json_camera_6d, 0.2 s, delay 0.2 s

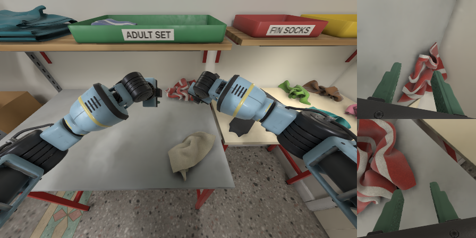R 106 -108 637, 4 7 100, 86 50 -7, 40. L -102 -110 577, 12 -6 99, 0 -100 -6, 45. Base. Head 0 46. Camera 1191, 0 -70 -72
{"right": {"position": [0.106, -0.108, 0.637], "rotation": [0.505, -0.862, 0.042, 0.862, 0.501, -0.070], "gripper": 0.040}, "left": {"position": [-0.102, -0.110, 0.577], "rotation": [-0.992, -0.004, 0.125, -0.004, -0.998, -0.058], "gripper": 0.045}, "base": [0.000, 0.000, 0.000], "head": [0.002, 0.799]}

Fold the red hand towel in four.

{"right": {"position": [0.103, -0.121, 0.657], "rotation": [0.323, -0.946, 0.035, 0.942, 0.318, -0.103], "gripper": 0.040}, "left": {"position": [-0.102, -0.110, 0.577], "rotation": [-0.992, -0.003, 0.125, -0.005, -0.998, -0.060], "gripper": 0.045}, "base": [0.000, 0.000, 0.000], "head": [0.002, 0.800]}
